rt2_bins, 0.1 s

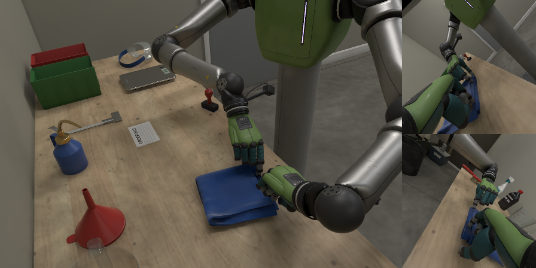R 485 156 924, 12 17 -98, 53 82 21, 32, tips 15 14 124, 15 78 126, 6 43 74, -10 40 66, -21 39 59. L 552 262 934, -1 -43 -90, 50 78 -38, 0, tips 21 -44 80, 17 -47 124, 6 -43 75, -10 -40 66, -22 -39 60. Camera 987 522 1476, -55 -61 -58, -70 71 -9

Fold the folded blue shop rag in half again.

0 128 128 127 128 128 128 178 128 128 128 128 128 128 127 128 128 128 128 128 128 128 128 128 128 128 128 128 128 254 128 128 128 128 128 128 128 128 128 128 128 128 128 128 128
